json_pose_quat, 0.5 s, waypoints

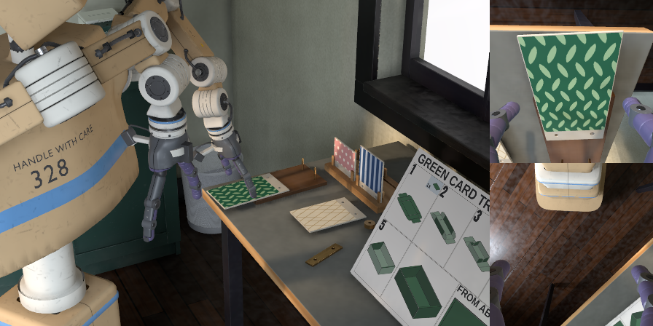R 283 22 314, 0 0 -100, 0 100 0, 126, tips 0 -74 146, 0 74 147. L 99 580 49, 16 25 -95, -83 55 0, 111, tips 0 64 146, 0 -64 147. Base. Camera 952 -944 1015, -43 78 -46, 88 47 -2
{"right": {"position": [0.283, 0.022, 0.314], "rotation": [0.001, 0.000, -1.000, 0.001], "gripper": 0.126, "thumb": [0.000, -0.074, 0.146], "index": [0.000, 0.074, 0.147]}, "left": {"position": [0.099, 0.580, 0.049], "rotation": [0.133, -0.467, 0.871, 0.073], "gripper": 0.111, "thumb": [0.000, 0.064, 0.146], "index": [0.000, -0.064, 0.147]}, "base": [0.000, 0.000, 0.000]}

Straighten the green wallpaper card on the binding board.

{"right": {"position": [0.283, 0.022, 0.313]}, "left": {"position": [0.095, 0.575, 0.049], "rotation": [0.137, -0.467, 0.870, 0.074], "gripper": 0.115, "thumb": [0.000, 0.066, 0.146], "index": [0.000, -0.065, 0.147]}}
